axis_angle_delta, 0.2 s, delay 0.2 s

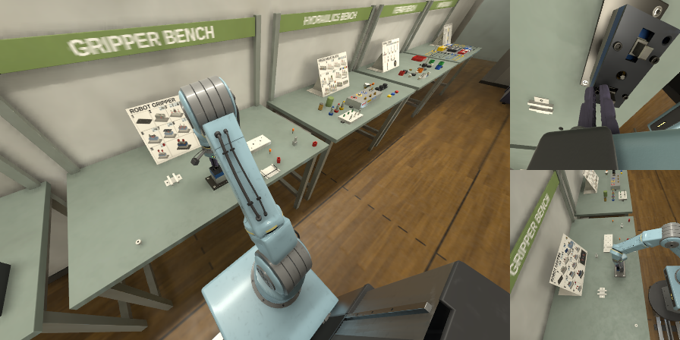R 574 -70 97, 0 0 -100, -86 -50 0, 7. Base. Camera 2 135 665, 54 -43 -73, -62 -78 0

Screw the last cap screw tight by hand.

position: 0.0 0.1 0.0; rotation: 0.00 0.00 1.00 11.2; gripper: 2.1
base: 0.0 0.0 0.0
